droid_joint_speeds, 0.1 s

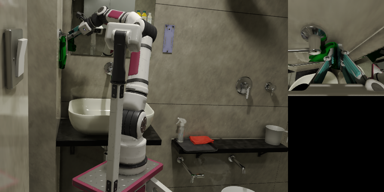R joints 77 23 63 73 19 51 107, 924 -213 1276, 80 26 -54, 49 -80 35, 7. Torso joints 284. Camera -274 906 1351, 51 -83 -23, -84 -54 8

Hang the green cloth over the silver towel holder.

[0.25, 0.05, 0.10, 0.29, 0.27, -0.05, -0.20, 0.96, 0.010]
